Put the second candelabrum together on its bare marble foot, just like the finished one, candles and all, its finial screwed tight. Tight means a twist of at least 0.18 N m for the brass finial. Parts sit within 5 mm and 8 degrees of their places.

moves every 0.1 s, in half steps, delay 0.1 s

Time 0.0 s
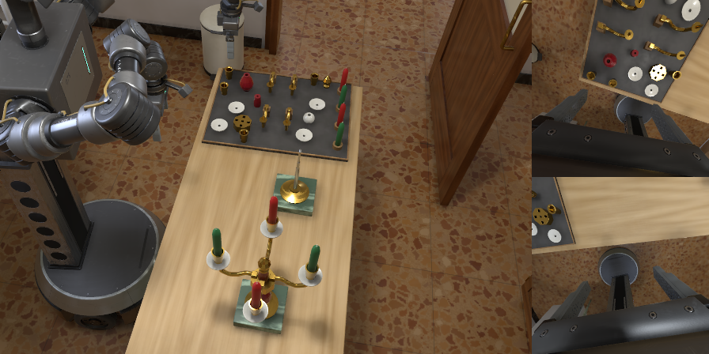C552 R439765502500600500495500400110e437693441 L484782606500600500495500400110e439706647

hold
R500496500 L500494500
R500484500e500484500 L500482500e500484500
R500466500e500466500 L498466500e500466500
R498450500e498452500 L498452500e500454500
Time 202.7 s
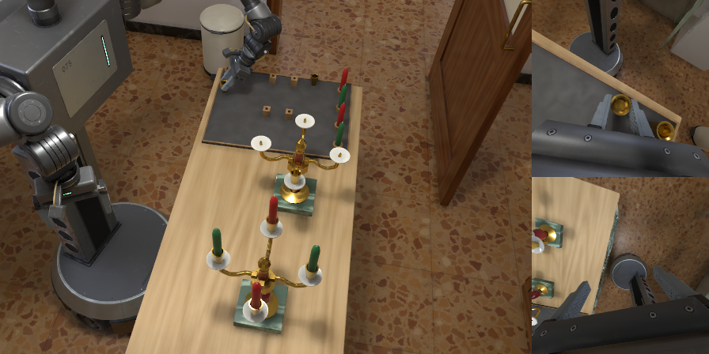C552 R409741410500600500406500467110e352667384 L474829611443582490484500599031e478727644

L510460458
L509474466
L506488483
L499496496
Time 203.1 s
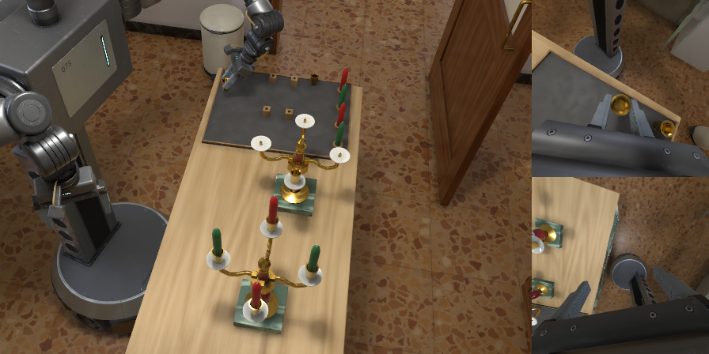C552 R409741410500600500406500467110e352667384 L476822605443582491484500599031e480725642

hold
hold
L508480471
L517460437
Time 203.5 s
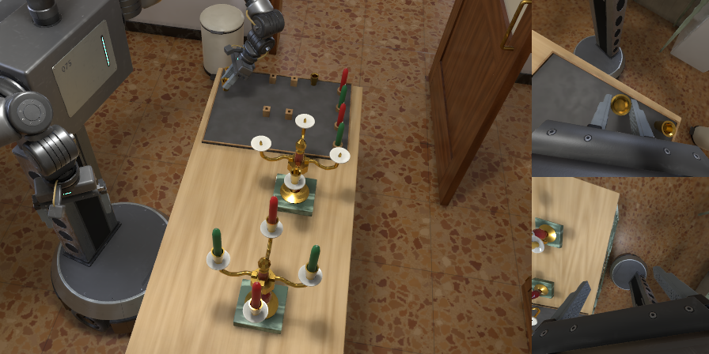C552 R409741410500600500406500467110e352667384 L476822604443582490484500599031e480725642

L526446411500500498500
L527442403e540472452
L528442401e542466441
L529442403500500500500e541466435
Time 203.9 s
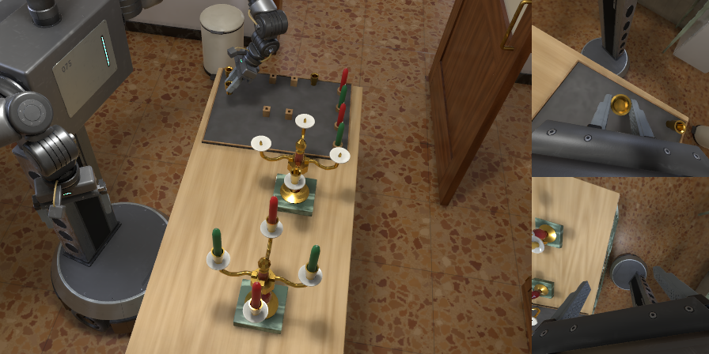C552 R409741410500600500406500467110e352667384 L481811586444582490484500599031e488720632

L529444403e539466432
L527444403e536456426
L528442401e534454424
L528440401500500498500
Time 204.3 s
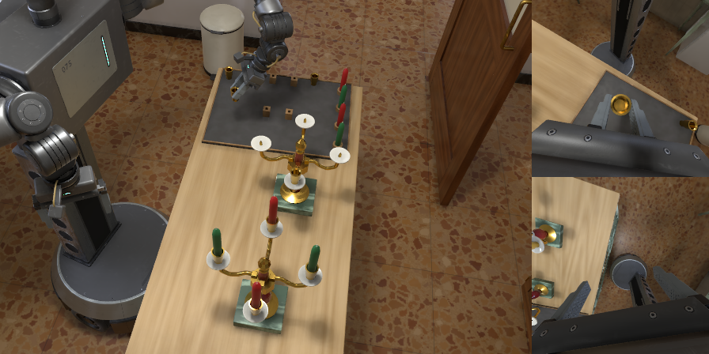C552 R409741410500600500406500467110e352667384 L487800567444582491484500599031e495711617

L528442401
L527442403e519454419
L528442401e514448413
L528442401498500498500
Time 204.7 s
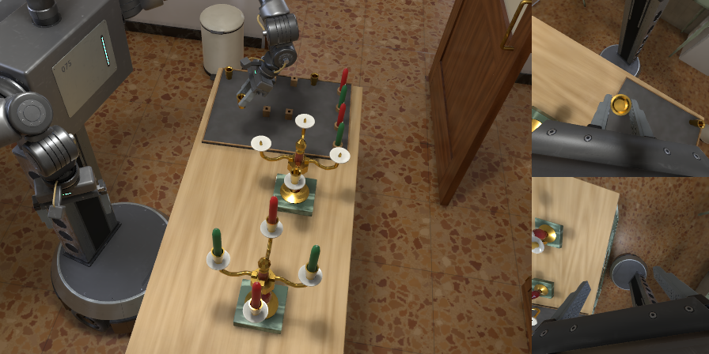C552 R409741410500600500406500467110e352667384 L492789549445583491484500599031e499706604

L528444401
L528446401e500460399
L529448403e493454392
L530450403500500498500e486458387
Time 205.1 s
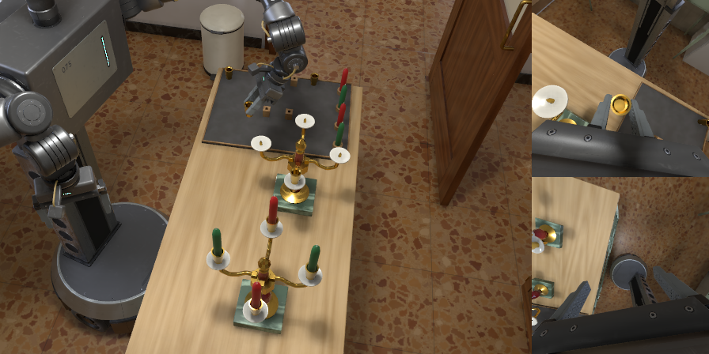C552 R409741410500600500406500467110e352667384 L498778529445583490484501599031e500697585

L531452403
L527460407
L523480424
L515500447
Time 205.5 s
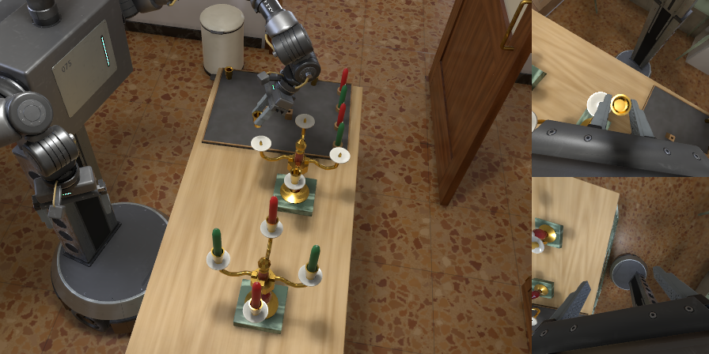C552 R409741410500600500406500467110e353667384 L505767507446583490484501599031e494690555

L506508475
L503504493
hold
hold
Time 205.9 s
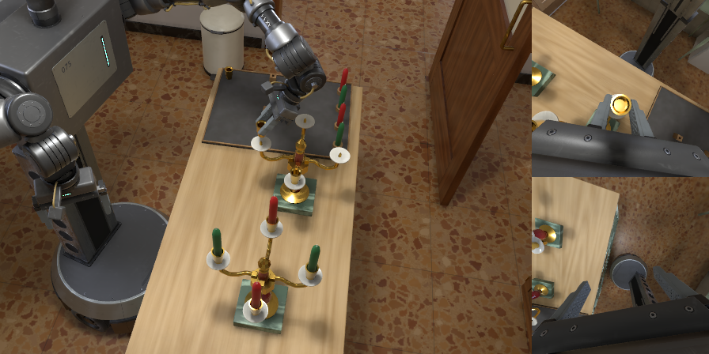C552 R409741410500600500406500467110e352667384 L506768502446583490484501599031e493691551

hold
hold
L498516500
L498532502
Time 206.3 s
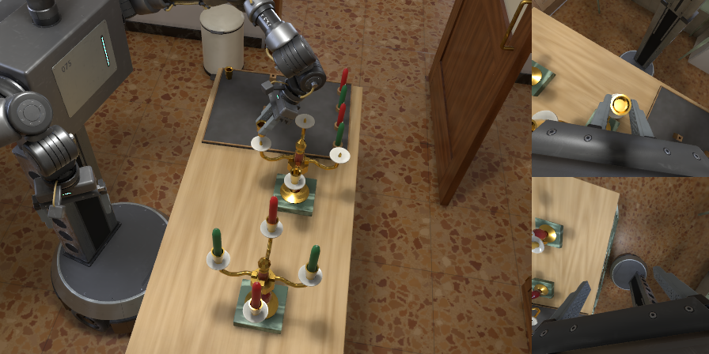C552 R409741410500600500406500467110e352667384 L506768502446583490484501599031e493692551

L498536502500500502500
L500528500
L500522500
L500520498
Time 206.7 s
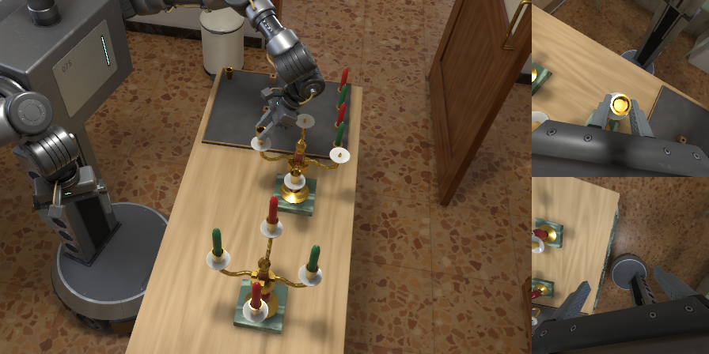C552 R409741410500600500406500467110e352667384 L506775503445583490484501599031e495697551

L500520500
L500520500
L502512500
hold
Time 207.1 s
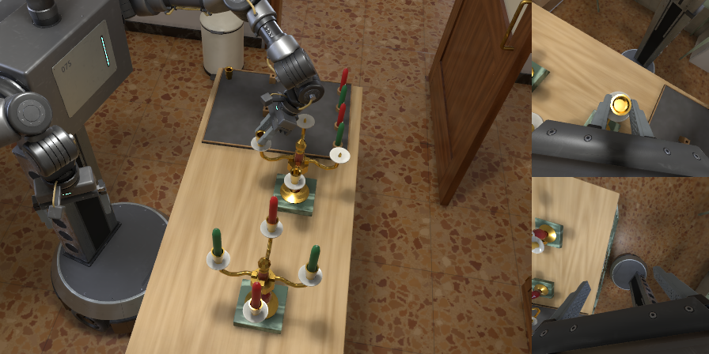C552 R409741410500600500406500467110e352667384 L506779502445583490484501599031e496699551

hold
hold
hold
L500502500500500500514
L500502500500500498513
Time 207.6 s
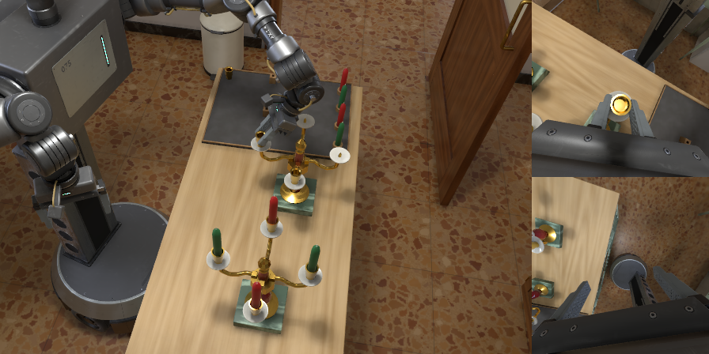C552 R409741410500600500406500467110e352667384 L506779502445583490484501599031e495699550

hold
L500502502500500500500
hold
hold
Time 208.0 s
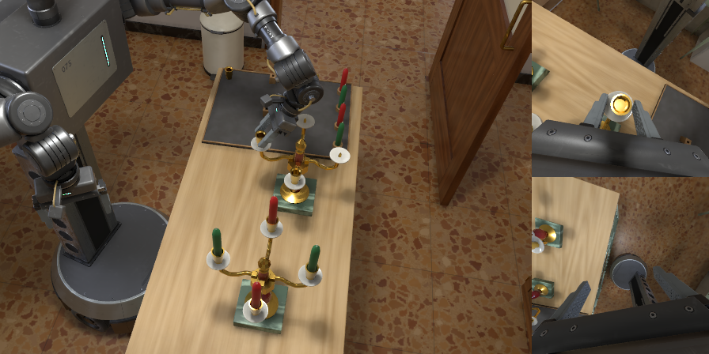C552 R409741410500600500406500467110e352667384 L506780502445583490484501599044e496699551

L500488498
L500468498
L499450508
L494446525
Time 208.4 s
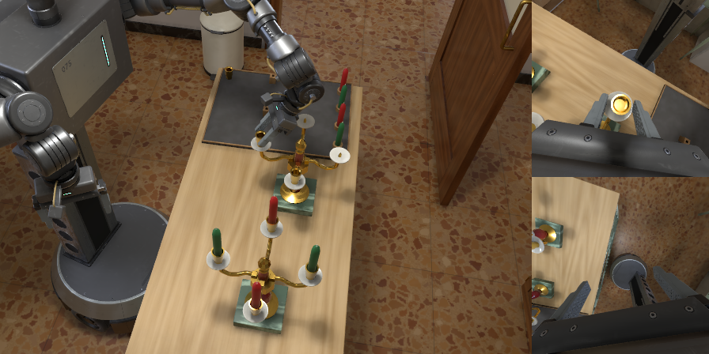C552 R409741410500600500406500467110e352667384 L506775502445583490484501599044e495695551

L487462552
L480490584
L477512606
L478520614
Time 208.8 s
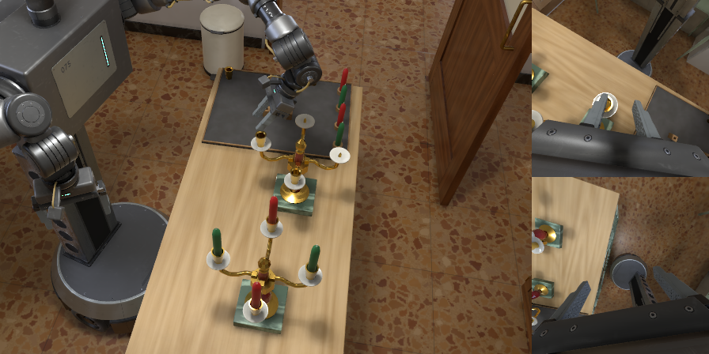C552 R409741409500600500406500467110e352667384 L503770511446583490484501599044e497691564

L478524614500500502500
L477528608
L477530604
L479530604
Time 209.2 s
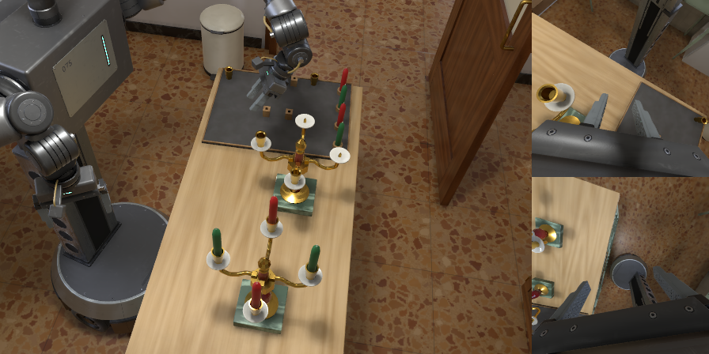C552 R409741410500600500406500467110e352667384 L499775534445583490483501599044e499694589

L479532606e484512587
L479536608e480510584
L477538606500500502500
L475538605
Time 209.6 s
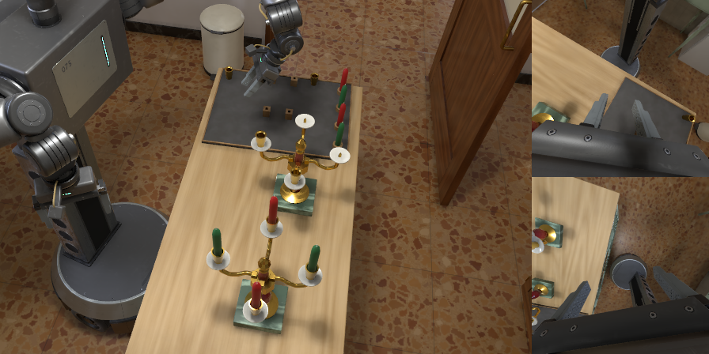C552 R409741410500600500406500467110e352667384 L495781556445583490484501599044e496697608

L475540605
L479540604
L479542606
L481544604
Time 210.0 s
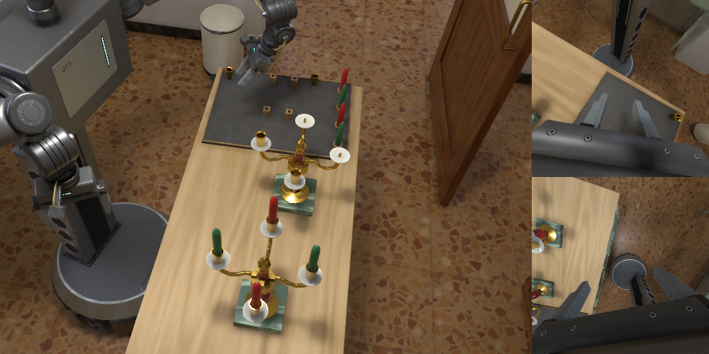C552 R409741410500600500406500467110e352667384 L490789577444582490483501599044e490702624

L478546602502500502500
L478546602e470520547
L478546600
L478550600
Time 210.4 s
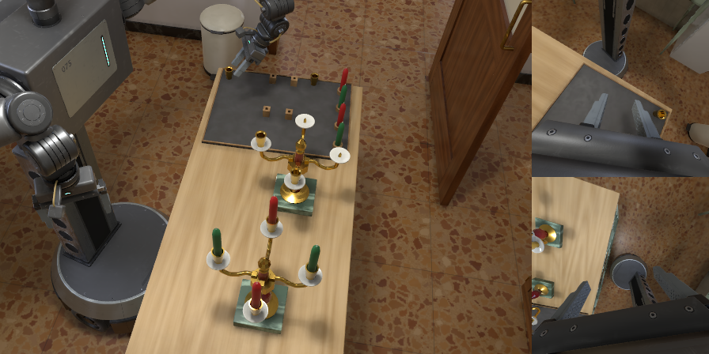C552 R409741410500600500406500467110e352667384 L485799598443582490483500599044e483707636

L476554598e464542548
L478554598
L479556592
L480560584e477538523
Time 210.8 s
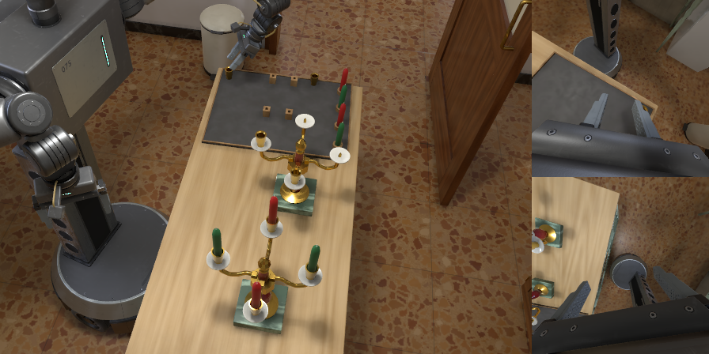C552 R409741410500600500406500467110e352667384 L481809618444582490483500599044e476714646

L484560569e484544516
L489552548e495536507
Re500502500 L494538527500500500500e500524500
L499518510
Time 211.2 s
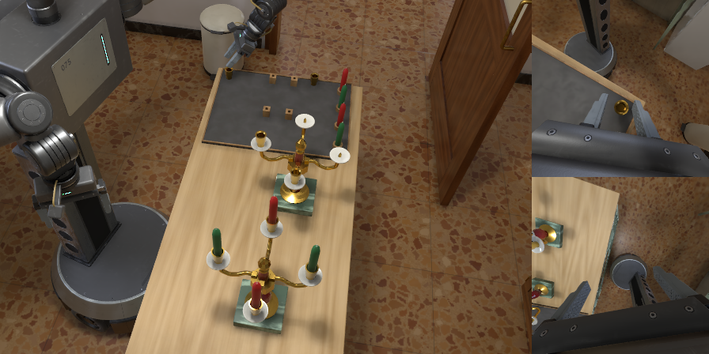C552 R409740410500600500406500467110e353666383 L477822633443582490483500599044e474722649

hold
hold
L498500500
hold
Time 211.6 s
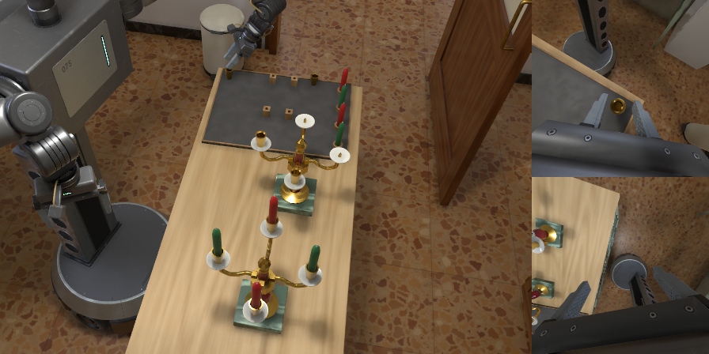C552 R409741410500600500406500467110e352667383 L477823633443582490483500599044e473723649

hold
L500526500
L500550500e516528484
L500554500e516538484
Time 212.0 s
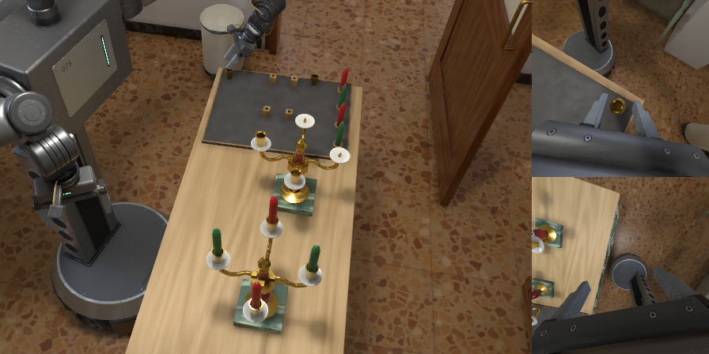C552 R409741410500600500406500467110e352667383 L477826634443582490483500599044e475725647

L502542500e512528486
L502526500e505520493
L502514500e502516498
L500506502
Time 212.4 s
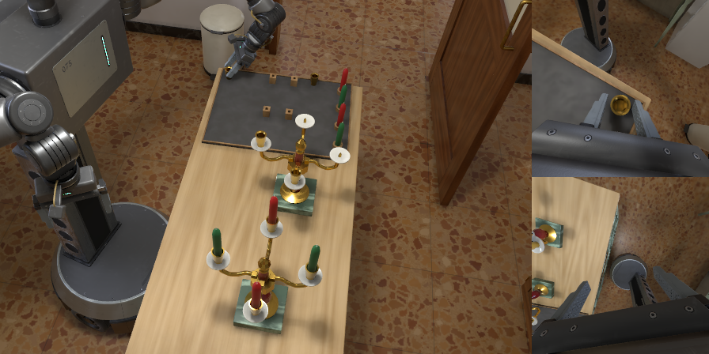C552 R409741410500600500406500467110e352667384 L478834633443582490483500599044e476730645

hold
L500500500
L500500500500500500475
hold
hold
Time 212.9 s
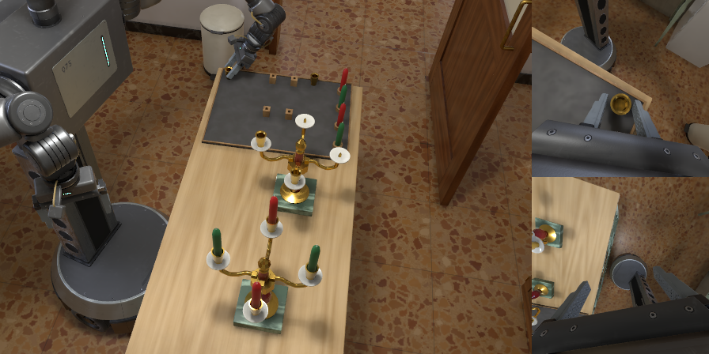C552 R409741410500600500406500467110e352667384 L478835634443582490483500599044e476731645

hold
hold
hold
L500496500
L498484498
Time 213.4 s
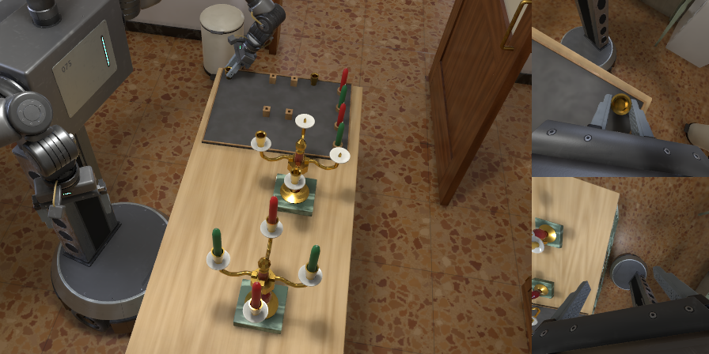C552 R409741410500600500406500467110e352667384 L478835634443582490483500599030e476731645

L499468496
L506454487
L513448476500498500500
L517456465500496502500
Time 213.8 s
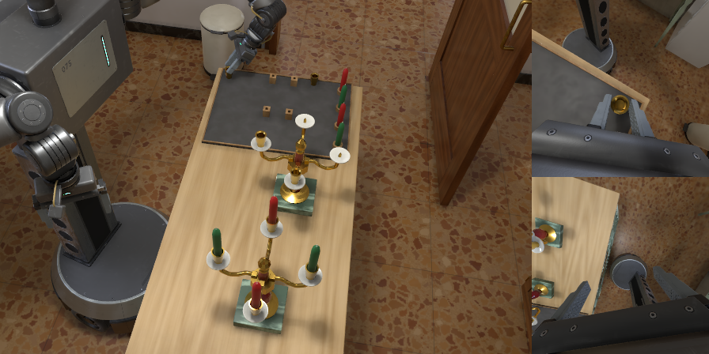C552 R409741410500600500406500467110e353667384 L479826631444582490483500599032e474727648

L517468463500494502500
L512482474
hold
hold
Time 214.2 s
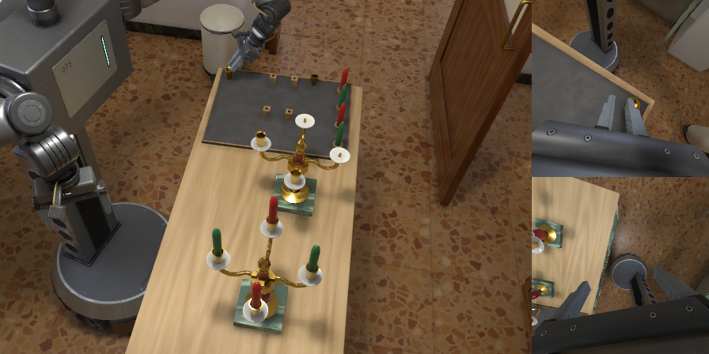C552 R409741409500600500406500467110e352667384 L482822626444582489480500598019e475726647

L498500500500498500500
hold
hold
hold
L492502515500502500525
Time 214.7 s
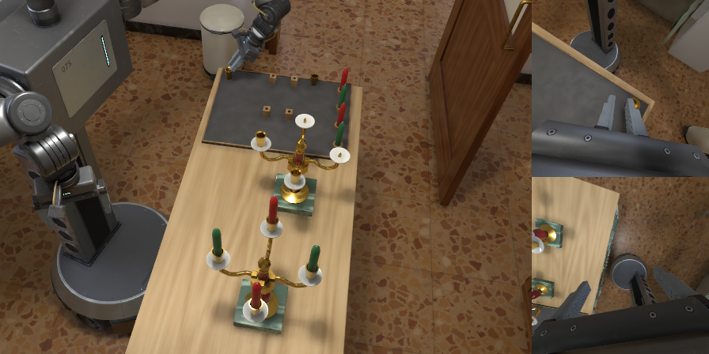C552 R409741410500600500406500467110e352667384 L481822626444582488479500598019e475726647

L484502531500506500500
L479504537500506500500
L480506533500506500500
L487504520
